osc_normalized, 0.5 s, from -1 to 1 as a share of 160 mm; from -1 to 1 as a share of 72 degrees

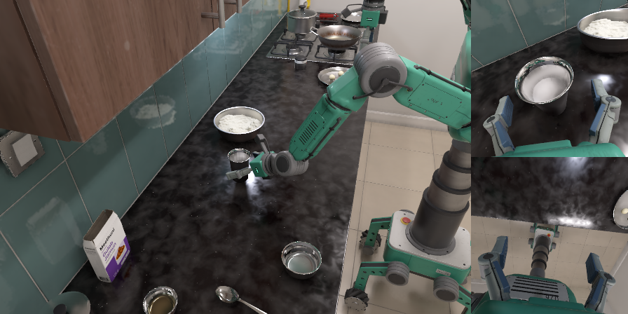R 402 5 1190, 0 0 -100, 0 -100 0, 116. L 680 436 919, 85 -23 -47, -26 -96 0, 116. Base. Camera 265 1263 1669, 37 -70 -61, -90 -43 -5

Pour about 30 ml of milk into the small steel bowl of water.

[0.000, 0.000, 0.000, 0.000, 0.000, 0.000, -1.00, 0.079, -0.021, -0.040, 0.000, 0.000, 0.000, -1.00, 0.000, 0.000, 0.000]
